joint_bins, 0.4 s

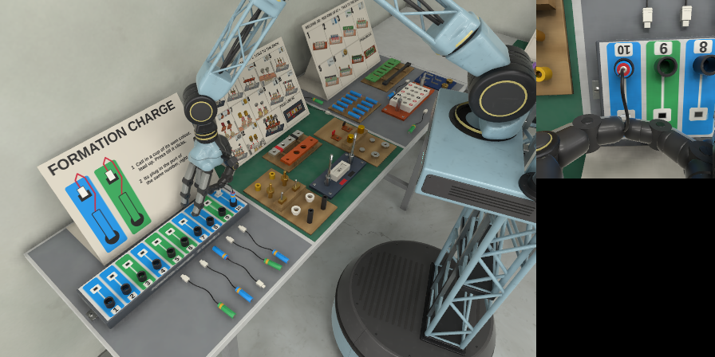R joints -4 53 22 96 -21 41 -31, 686 250 66, -12 3 -99, 39 92 -2, 0, tips 0 -13 159, 30 106 172, 0 7 160, -30 101 173. Torso joints 580. Base. Camera 245 956 915, 27 -66 -70, -92 -38 1

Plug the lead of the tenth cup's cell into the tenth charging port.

128 128 128 128 128 128 128 39 128 118 129 128 135 123 128 141 129 128 142 118 128 128 128 128
